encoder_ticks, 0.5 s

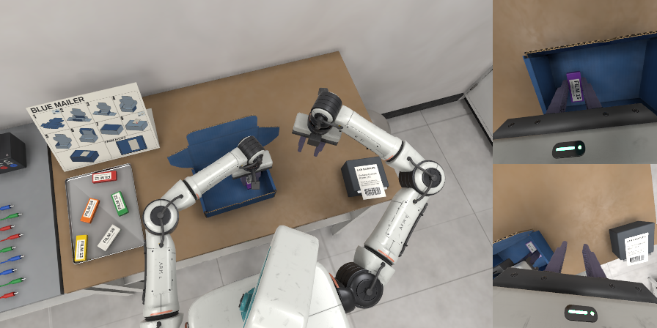R joints 111 54 -91 95 -76 105 -101, 461 -295 162, 0 0 -100, -58 -82 0, 40. L joints 97 -9 -98 63 -80 85 -110, 468 -105 22, 0 -1 -100, 1 100 -1, 33. Torso joints 304. Base. Camera 97 40 1181, 35 -12 -93, -31 -95 1
3307,2658,1018,3131,1181,3240,895,40,3150,1944,933,2761,1141,3012,801,33,304,0,0,2048

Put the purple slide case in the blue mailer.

3307,2658,1018,3131,1181,3241,895,40,3150,1944,933,2761,1140,3011,801,48,304,0,0,2048
